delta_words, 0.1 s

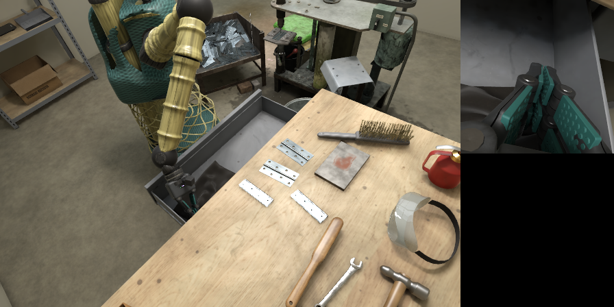R -231 883 454, 36 68 -64, -79 -15 -60, 2. Camera 1673, -10 77 63, 99 13 0

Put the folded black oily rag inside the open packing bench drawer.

R down 3 tipaway 0 close 1
